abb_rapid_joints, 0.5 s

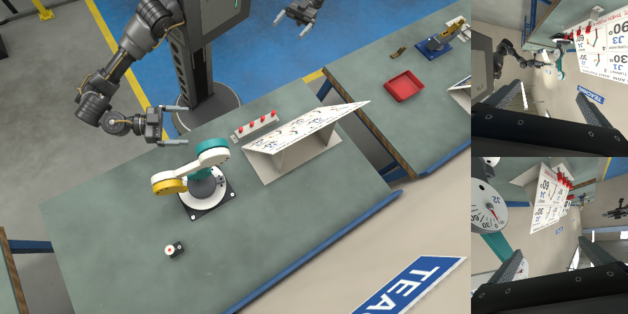R joints -13 57 51 118 -62 32 -112, 424 -432 249, 64 76 -10, -77 64 -3, 110. L joints 37 65 -27 144 -31 14 -99, 366 140 260, 15 -98 -11, 99 13 10, 110. Torso joints 689. Base. Camera 777 -605 965, -21 29 -93, 69 72 7
T_ROB_R: MoveAbsJ [-12.5,56.7,51.3,117.9,-61.9,32.3,-111.8], vmax, fine, tool0;
T_ROB_R: g_MoveTo 110.0;
T_ROB_L: MoveAbsJ [36.8,65.1,-26.7,143.5,-30.6,14.1,-99.0], vmax, fine, tool0;
T_ROB_L: g_MoveTo 110.0;
Set_torso [688.7];
Set_base [0.0,0.0,0.0];

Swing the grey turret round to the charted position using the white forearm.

T_ROB_R: MoveAbsJ [-12.9,56.7,51.8,117.7,-62.2,32.7,-111.9], vmax, fine, tool0;
T_ROB_L: MoveAbsJ [37.2,64.6,-26.9,143.6,-30.9,13.7,-98.9], vmax, fine, tool0;
Set_base [67.2,-8.2,-14.1];
